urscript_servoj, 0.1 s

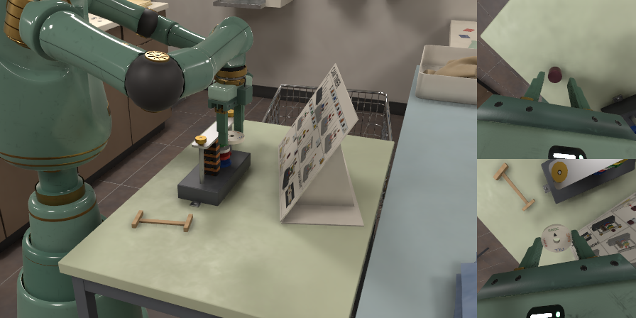R joints 74 55 -76 115 -139 113 64, 413 -250 207, 0 0 -100, 68 73 0, 57. L joints 61 34 -78 79 93 -93 -99, 496 213 48, 0 0 -100, 14 -99 0, 46. Torso joints 411. Base. Camera 189 -1278 662, 20 87 -44, 97 -23 0
servoj([1.2952, 0.9569, -1.3315, 2.0125, -2.4209, 1.9740, 1.1254]) # right
rq_move(123) # right
servoj([1.0672, 0.5916, -1.3622, 1.3813, 1.6148, -1.6300, -1.7305]) # left
rq_move(149) # left
set_torso([0.411])
set_base([0.000, 0.000, 0.0000])

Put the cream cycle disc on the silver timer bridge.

servoj([1.3188, 0.8127, -1.3519, 1.9902, -2.4489, 2.0168, 1.1826]) # right
rq_move(152) # right
set_base([0.000, 0.000, -0.0002])
